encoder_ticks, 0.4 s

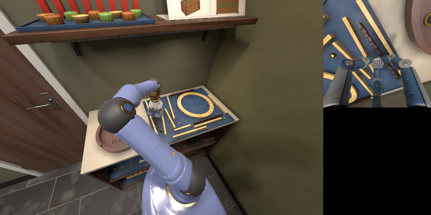R joints -54 44 -75 109 46 64 -65, 483 -6 939, 0 -3 -100, 89 45 -1, 25, tips 0 -19 146, 18 10 146, -19 11 146. Torso joints 505. Base. Camera 15 124 1529, 65 -23 -73, -33 -94 0
1432,2546,1197,3294,2569,2781,1305,25,0,-19,146,18,10,146,-19,11,146,505,0,0,2048

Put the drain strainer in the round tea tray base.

1295,2573,1199,3264,2591,2810,1463,10,0,-5,140,0,0,137,-2,3,138,505,0,0,2048
